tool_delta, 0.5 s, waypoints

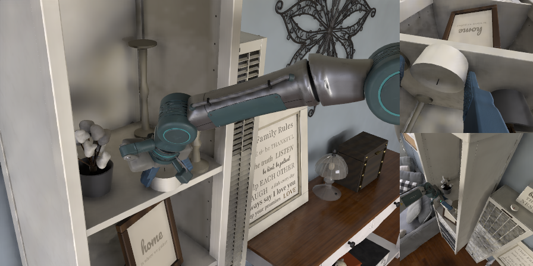R -106 533 830, -30 83 47, -84 0 -54, 90. Camera 1960, 1 44 90, 100 -3 0

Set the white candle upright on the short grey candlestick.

R499500497500500500474
